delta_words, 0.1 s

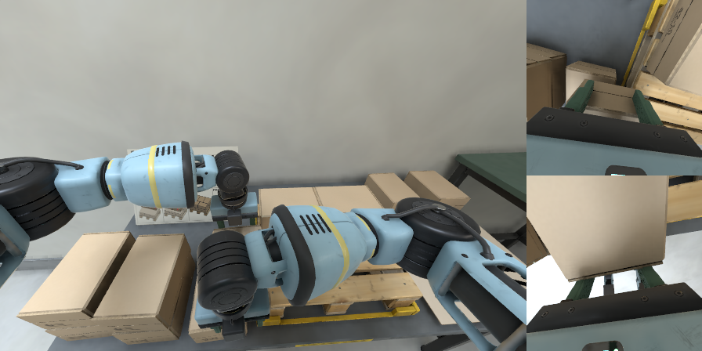R -47 448 119, 0 100 0, 99 0 12, 70. L -72 443 331, 0 100 2, 99 0 12, 70. Base. Camera 617, 0 60 80, 100 0 0

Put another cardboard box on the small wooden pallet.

R right 44 up 5 away 10 tipaway 1 cw 1 close 1 L right 52 up 2 near 11 tipnear 1 cw 2 B500500500
